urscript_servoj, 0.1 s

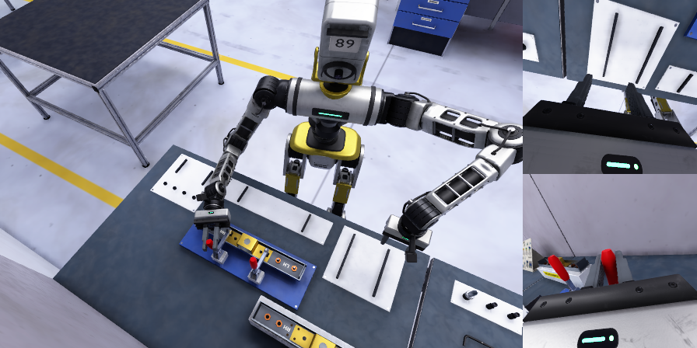R joints 4 27 2 104 -115 17 -30, 568 -288 172, 96 27 5, 27 -96 -7, 21. L joints 121 52 -126 105 -74 76 31, 435 261 173, 0 1 -100, -25 -97 0, 61. Torso joints 453. Base. Camera 855 -2 1067, -54 -18 -82, -25 97 -5
servoj([0.0650, 0.4781, 0.0271, 1.8200, -2.0111, 0.2979, -0.5312]) # right
rq_move(206) # right
servoj([2.1127, 0.9072, -2.1944, 1.8378, -1.2990, 1.3246, 0.5432]) # left
rq_move(114) # left
set_torso([0.453])
set_base([0.000, 0.000, 0.0000])

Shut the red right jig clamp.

servoj([0.0474, 0.5500, -0.0421, 1.8206, -1.8852, 0.1600, -0.6296]) # right
rq_move(255) # right
servoj([2.1131, 0.9120, -2.1957, 1.8408, -1.3014, 1.3230, 0.5420]) # left
set_base([0.000, 0.000, 0.0002])
